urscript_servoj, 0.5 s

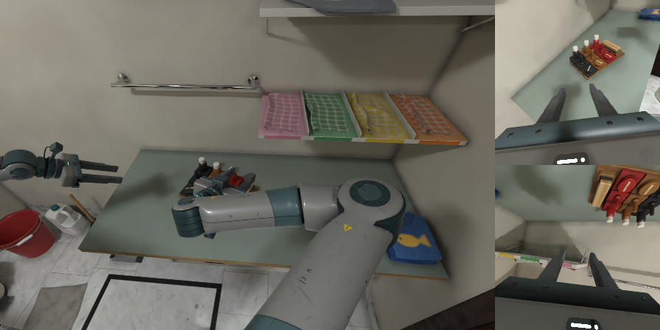R joints 94 28 -105 135 22 -105 -69, 632 -105 313, 91 -7 -41, 8 100 0, 59. L joints 35 87 -48 125 76 -30 5, 561 380 220, 63 -43 -65, -57 -82 0, 60. Torso joints 721. Base. Camera 194 -301 834, 66 26 -71, 35 -94 -3
servoj([1.6415, 0.4835, -1.8413, 2.3602, 0.3804, -1.8248, -1.2091]) # right
rq_move(137) # right
servoj([0.6045, 1.5241, -0.8422, 2.1788, 1.3262, -0.5304, 0.0908]) # left
rq_move(136) # left
set_torso([0.721])
set_base([0.000, 0.000, 0.0000])

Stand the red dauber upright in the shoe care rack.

halt
